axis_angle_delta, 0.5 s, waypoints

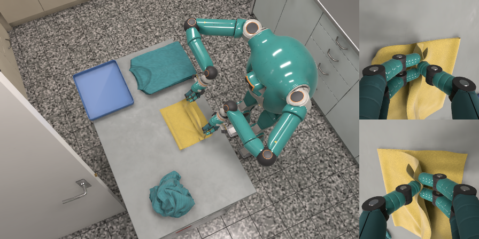R 486 -111 68, 53 1 -85, -85 0 -53, 0, tips 0 -6 144, 12 7 145, -12 7 145. L 487 110 68, 53 0 -85, 85 0 53, 0, tips 0 5 143, 12 -6 145, -12 -6 146. Base. Camera 888 680 1794, -16 -37 -92, -91 41 -1

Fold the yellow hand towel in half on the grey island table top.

right position: 1.4 -0.2 1.4; rotation: -0.40 0.91 0.11 0.1; thumb: 0.0 1.1 -0.5; index: 0.0 -0.9 -0.4; middle: 0.0 -0.9 -0.4
left position: 1.4 -0.1 1.6; rotation: -0.06 0.91 -0.40 0.1; gripper: 0.0; thumb: 0.0 -1.1 -0.5; index: 0.0 0.8 -0.3; middle: 0.0 1.0 -0.4
